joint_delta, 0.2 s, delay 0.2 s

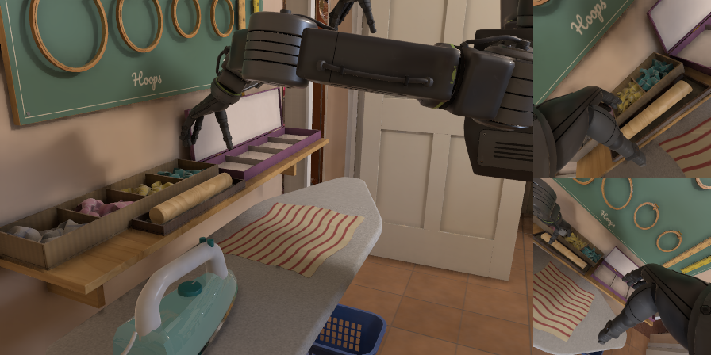R joints -3 146 36 116 -58 58 -126, 428 -161 1369, 0 0 -100, 100 0 0, 81, tips 13 -10 103, 18 89 104, 3 89 105, -11 90 102, -24 88 86. L joints 101 30 -104 85 67 -65 66, 640 118 1132, -1 0 -100, -100 -6 1, 81, tips 13 10 103, 18 -89 104, 3 -90 105, -11 -90 102, -24 -88 86. Torso joints 832. Base. Camera 37 911 1366, 48 -82 -30, -87 -50 0

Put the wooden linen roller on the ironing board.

R499500500499500500499500 L472473495444488528485495t500490503i500505502m500503501r500506500l500504502
